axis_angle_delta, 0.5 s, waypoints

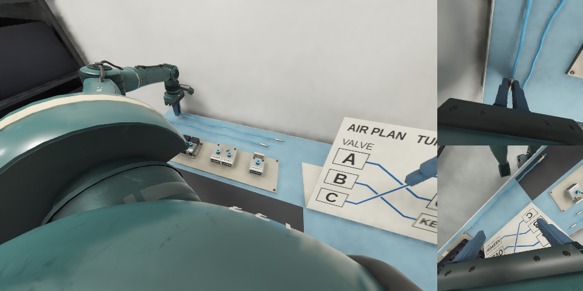R 397 -126 291, 0 0 -100, 0 100 0, 110. L 355 689 39, -2 5 -100, -87 -49 0, 10. Base. Head 48 48. Camera 82 58 500, 45 50 -74, 74 -67 0

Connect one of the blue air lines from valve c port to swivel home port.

right position: 0.0 0.0 0.0
left position: 7.7 -6.0 0.0; rotation: 0.00 0.02 -1.00 5.1; gripper: 0.0
base: -1.8 2.3 5.1
